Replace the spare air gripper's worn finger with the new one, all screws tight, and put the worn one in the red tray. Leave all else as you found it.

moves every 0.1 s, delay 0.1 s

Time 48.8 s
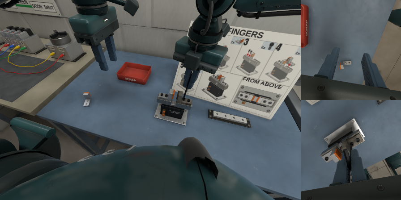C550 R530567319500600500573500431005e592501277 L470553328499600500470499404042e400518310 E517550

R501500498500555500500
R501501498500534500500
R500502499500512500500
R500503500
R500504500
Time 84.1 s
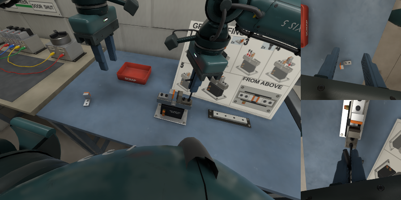C550 R533569316500600501480499598005e599528283 L470553328499600500470499404042e400518310 E517550

R501502498499443500500
R501502498499442500500
R501503498499442500500
R501503499499443500500e502501499
R501503499499443500500e501493498
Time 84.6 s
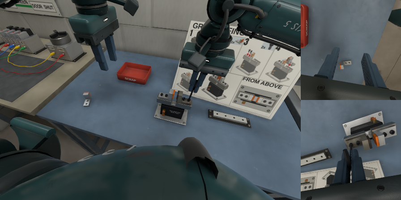C550 R534569316500600501404499528005e600529283 L470553328499600500470499404042e400518310 E517550

R501503499499443500500
R502502499499444500500
R502502500499455500500
R501502500500473499500
R501502499500484499500
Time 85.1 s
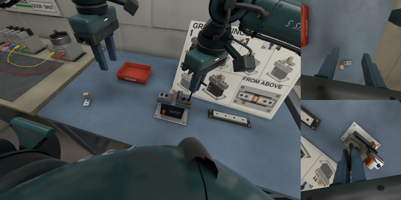C550 R535568316499600500421499439005e600529282 L470553328499600500471499404042e400518310 E517550

R501502500499488500500
R501502500499489500500
R501502500500488499500
R501502500500488499500
R501502500499489500500
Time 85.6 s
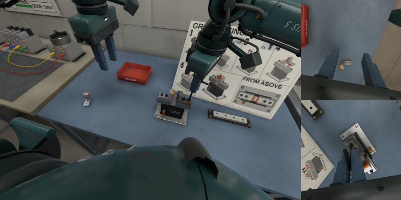C550 R535569316500600500437500422005e600529283 L470553328499600500471499404042e400518310 E517550

R499502499499488500500e497519504
R500501498500490499500e487552511 Le499501500
R501501498499495500500e486548509
hold
R501501498499500500500
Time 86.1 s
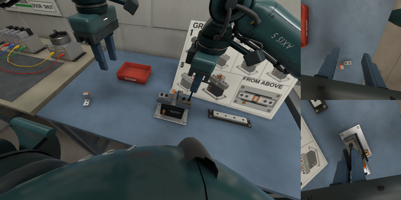C550 R535568316500600500450500413005e596543285 L470553328499600499471499404042e400518310 E517550

hold
hold
R500499499499502499500
R500497500499504499500
R500494500499504500500e501490500
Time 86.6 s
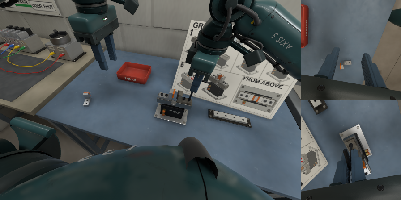C550 R535568316500600500449501414005e596544285 L470553328499600500471499404042e400518310 E517550

R500492500499504500500e503485499
R501488500500503500500e503482499
R501484500e503478498
R504479499500502500500e507470494 L506501499
R508476497500505500500e510466490 L514503497
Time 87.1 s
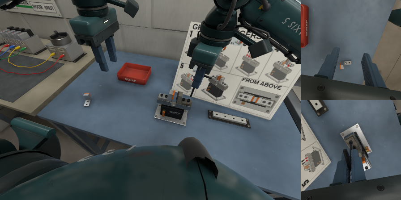C550 R535563316500600500444500417005e597537285 L471554328499600500471499404042e400518310 E517550

R518479493500511500500e517468483 L527504495
R529486488500517500500e527472474 L538506492
R539492483500523500500e534475464 L545508491
R544494480500527500500e535482460 L548508491
R545494481500528500500 L549509492
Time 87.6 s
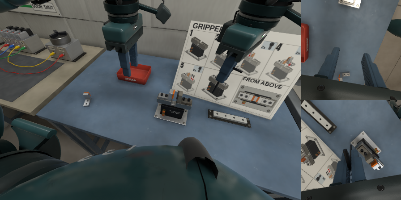C550 R550553310500600500422500438005e609519273 L489556324499600499471499404042e413514318 E517550

R544494483499528500500 L549509493
R545495483499528500500 L549508493e546494510
R547495481500528500500e524496456 L549507493e547493506
R546494480500527500500e520495455 L545509492501500499500
R543493481500525500500e516502461 L538513493
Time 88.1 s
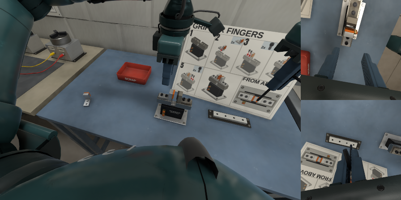C550 R575551299499600500401499487005e624518251 L516561320499600499471499404042e439511324 E517550

R536494484499522499500e512506469 L527517496
R529496488499518499500e508505477 L516520498
R519498492500512500500 L507518500
R511498496500507500500 L503513501
R505499498 L501507501
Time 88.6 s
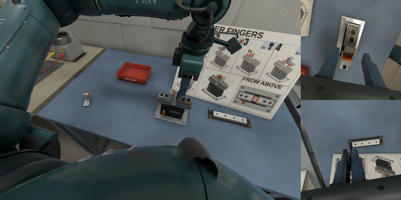C550 R591548292499600500402499521005e631520235 L527570319499600500471500404042e452514326 E517550

hold
hold
L499504500
L498510501500500500492
L498515502
L498517502
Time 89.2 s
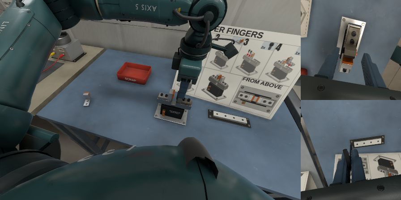C550 R592548292500600500402500522005e631520234 L527573319500600500471500404042e452516326 E517550

L499513501
L500508500
L500504499
L500502500
L500502500
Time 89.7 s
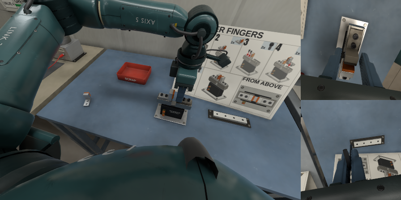C550 R592548292500600500402500522005e631520234 L526579319500600500471500404034e452519327 E517550

hold
hold
L500500500500500500466
hold
hold
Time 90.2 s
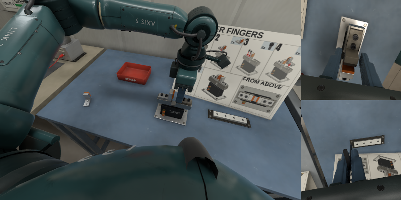C550 R592548292500600500402500522005e631520234 L526580319500600500471500404029e452519327 E517550

hold
hold
L500498501
L499497501
L499495501
L500494501
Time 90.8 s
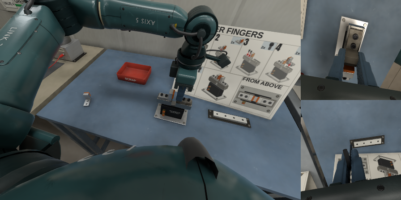C550 R592548292500600500402500522005e631520234 L526579319499600500471499404021e452519327 E517550

hold
L500499500
hold
hold
L500492499
L500483499
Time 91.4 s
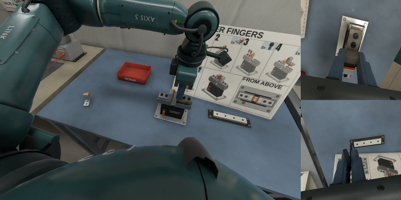C550 R592548292500600500402500522005e631520234 L526578320500600500471500404021e452518327 E517550

L501471500
L500464502
L496469505
L490480510
L484492521
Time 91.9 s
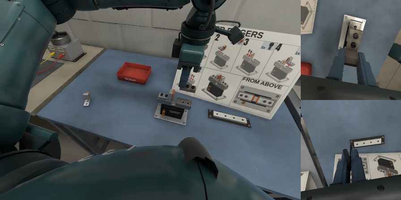C550 R592548292499600500402500522005e631520234 L525563320500600500471500404021e450512325 E517550

L478502530
L473509536
L470511538
L468512540e475510500
L467512540e476510499
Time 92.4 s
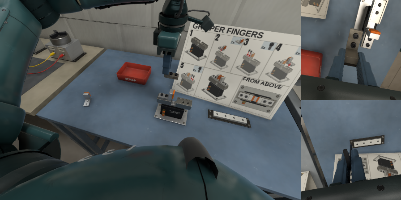C550 R592548292499600500402500522005e631520234 L513564337500600500471500404021e439516326 E517550

L467512539e479511499
L468512539e482508498
L470512539
L471512539
L471512540
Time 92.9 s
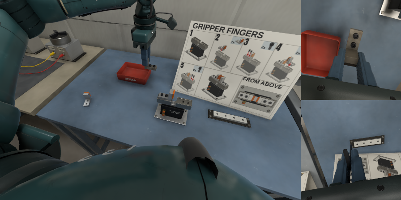C550 R592548292500600500402500522005e631520234 L495571359500600500471499404021e428521325 E517550

L470511541
L472514538
L476517533
L483522522
L490525511
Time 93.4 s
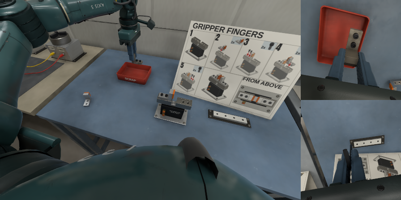C550 R592548292500600500402500522005e631520234 L480579380500600499471499404021e427527326 E517550

L496521504
L500513500
L501505499
hold
L500500500
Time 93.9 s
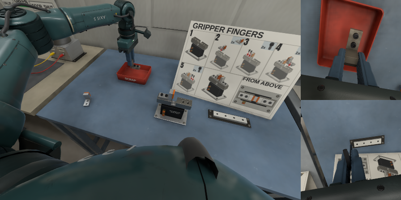C550 R592548292500600500402500522005e631520234 L477588382499600500471500404021e427531327 E517550

hold
L500500501
L499503505
L498507509
L498514508
L498520506
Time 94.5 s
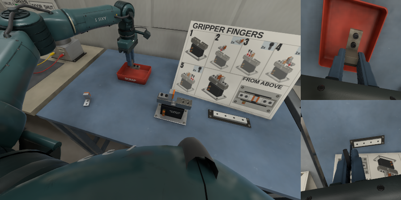C550 R592548292500600500402500522005e631520234 L477589385500600500471500404021e428532327 E517550

L499522503
L500521501
L501515500
L500509500
L500506501
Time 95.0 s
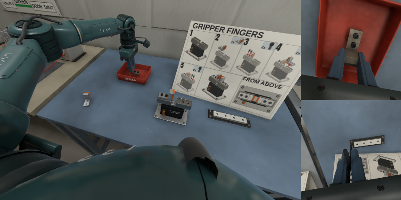C550 R592548292500600500402500522005e631520234 L476600386500600500471500404021e430537328 E517550

L499504501
L500502500
L499502499
L499502500
L500502500499500500515
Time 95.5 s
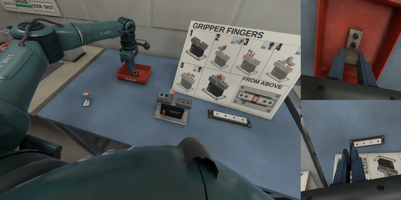C550 R592548292500600500402500522005e631520234 L476602386500600500471500404021e430538328 E517550

hold
L500500500
hold
hold
hold
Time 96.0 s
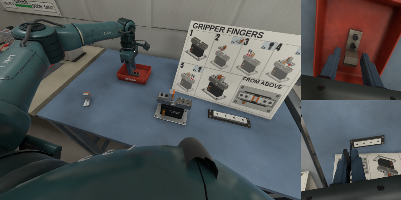C550 R592548292500600500402500522005e631520234 L476603386500600499471499404036e430538328 E517550

L500492500
L499483499
L498473497500501499500
L496469495500503499514
L490475489500508500500
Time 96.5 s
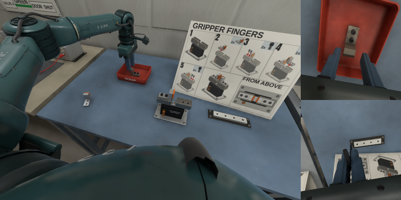C550 R592548292499600500402500522005e631520234 L475594386500600499469499405037e428535328 E517550

L483485480500513501500e473487490
L474493471500520500500e460493484
R500500500 L468498465500526500500e453499478
L465500463500527500500e454502475
L465499462499528500500e457502472
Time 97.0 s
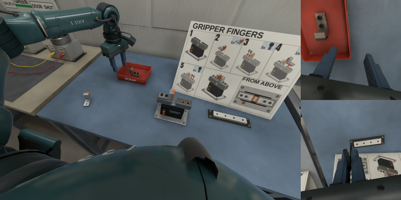C550 R592548292499600500402500522005e631521234 L462588371500600501438500421050e411531320 E517550

L466497461499528500500
L465496460499528500500
L464496460499528500500
L463497462499528500500
L467498466500525500500
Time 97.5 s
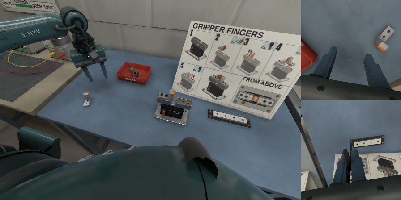C550 R592548292499600500402500522005e631520234 L443586350500600500407500463050e388533302 E517550

L471501471500522501500
L479510479499516501500
L487518487499510500500
L494518494499505500500
L498513497
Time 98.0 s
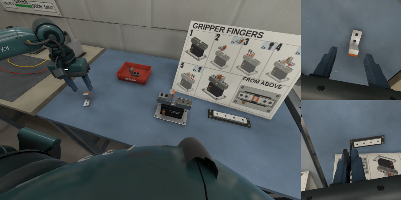C550 R592548292499600500402500522005e631520234 L431591338500600500400500494050e378537286 E517550

L499507499
hold
hold
hold
L498503506500500500486
L497508511
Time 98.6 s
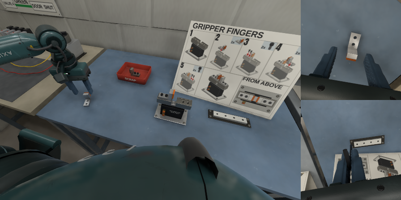C550 R592548292500600500402500522005e631520234 L431594338500600500400500494050e377538285 E517550

L498516509
L499521504
L499518501
L499512501
L499507501
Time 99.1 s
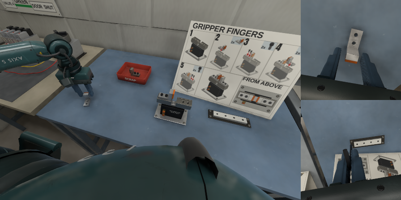C550 R592548292500600500402500522005e631520234 L430602341500600500400500494036e378539287 E517550

L500504501
L500502500
hold
L499500500500500500464
hold
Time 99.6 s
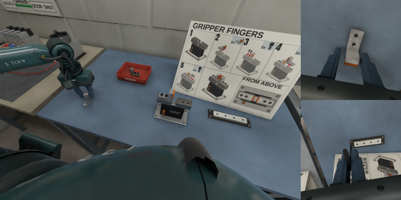C550 R592548292500600500402500522005e631520234 L430604341500600500400500494036e378539288 E517550

L500500500
hold
hold
hold
L500492499
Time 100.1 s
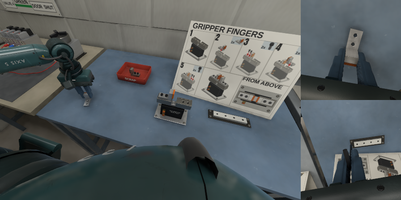C550 R592548292500600500402500522005e631520234 L430604341500600500400500494021e378539288 E517550

L501482499
L505468500500498500500
L511458499500496500500
L524460497500492500500e508489514
L537469494500487500500e515486523
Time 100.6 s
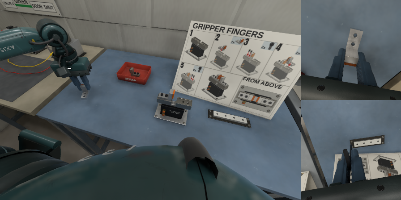C550 R592548292500600500402500522005e631521234 L433589341500600500401500489021e379537288 E517550

L544475493500484500500
L547477491500483500500
L548479489500483500500
L549480487500482500500
L550480488500482500500e532481529
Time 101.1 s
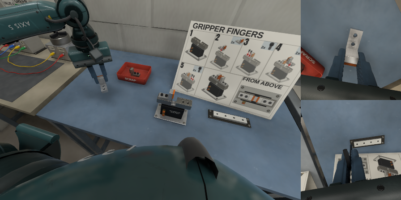C550 R592548292500600500402500522005e631520234 L458575336499600500408499460021e389530303 E517550

L550481490500482499500e536479527
L551486490500481499500e539480525
L551490488500481499500e542483523
L552492487500481500500e545484521
L554492487500481499500e548482517
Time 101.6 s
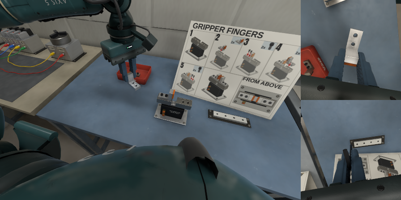C550 R592548292500600500402500522005e631520234 L486567329499600500428500431021e410519317 E517550

L554495486500481499500
L553497487500481499500
L552497488500481499500
L549498489500482499500
L539502491500486500500
